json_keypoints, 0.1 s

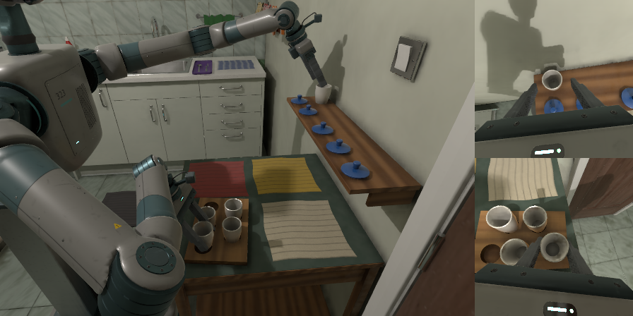R 465 -193 823, 49 -15 -86, -29 -96 0, 60. L 905 250 1145, 55 0 -84, -1 -100 0, 88. Base. Camera 525 -715 1437, 6 84 -54, 100 -8 -2
{"right": {"points": [405.2, -175.1, 926.1, 476.2, -155.0, 823.3, 452.8, -231.4, 823.3]}, "left": {"points": [839.2, 250.8, 1245.7, 904.4, 196.3, 1145.3, 905.0, 304.2, 1145.0]}, "base": [0.0, 0.0, 0.000]}

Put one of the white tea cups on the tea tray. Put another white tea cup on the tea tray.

{"right": {"points": [404.4, -175.2, 925.3, 474.8, -156.9, 822.5, 452.7, -229.5, 822.5]}, "left": {"points": [840.6, 250.6, 1243.0, 905.8, 196.2, 1142.6, 906.4, 304.0, 1142.4]}}
